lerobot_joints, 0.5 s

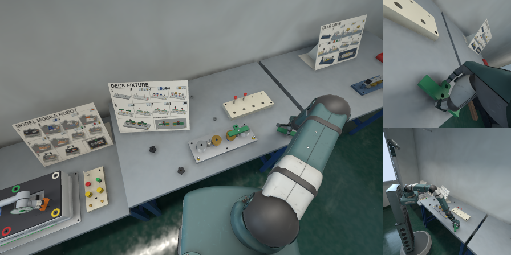R joints 37 77 76 -11 -15, 587 -385 28, -6 -14 -99, 91 -42 1, 33, tips 14 13 124, 15 79 125, 7 45 63. Torso joints 860. Base. Head 2 58. Camera 10 174 948, 53 2 -85, 3 -100 0
{"j1.pos": 36.6, "j2.pos": 77.0, "j3.pos": 75.5, "j4.pos": -10.8, "j5.pos": -14.6, "grip.pos": 35, "thumb_x.pos": 14.5, "thumb_y.pos": 13.4, "thumb_z.pos": 124.4, "index_x.pos": 15.1, "index_y.pos": 78.5, "index_z.pos": 125.4, "middle_x.pos": 6.5, "middle_y.pos": 45.0, "middle_z.pos": 62.6, "t1.pos": 860.2, "forward.pos": 0.0, "left.pos": 0.0, "turn_left.pos": 0.0, "pan.pos": 1.8, "tilt.pos": 58.1}

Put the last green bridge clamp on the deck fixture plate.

{"j1.pos": 31.0, "j2.pos": 61.4, "j3.pos": 98.7, "j4.pos": -18.6, "j5.pos": -13.9, "grip.pos": 19, "thumb_x.pos": 15.6, "thumb_y.pos": 32.5, "thumb_z.pos": 121.4, "index_x.pos": 16.8, "index_y.pos": 59.0, "index_z.pos": 121.6, "middle_x.pos": 6.6, "middle_y.pos": 44.3, "middle_z.pos": 63.1, "t1.pos": 860.3, "forward.pos": 0.0, "left.pos": 0.0, "turn_left.pos": 0.0, "pan.pos": 1.8, "tilt.pos": 57.9}
